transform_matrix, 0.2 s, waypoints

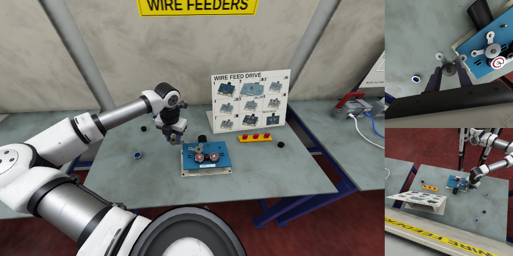R 642 49 115, 0 0 -100, -41 -91 0, 36. Base. Head -4 47. Camera 250 -5 599, 68 -5 -73, -7 -100 0
matrix: 0.911 -0.413 0.000 0.642 -0.413 -0.911 0.003 0.049 -0.001 -0.003 -1.000 0.115; gripper: 0.036
base: 0.000 0.000 0.000
head: -0.068 0.814

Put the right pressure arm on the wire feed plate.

matrix: 0.967 -0.257 0.000 0.628 -0.257 -0.967 0.004 -0.016 -0.001 -0.003 -1.000 0.126; gripper: 0.000
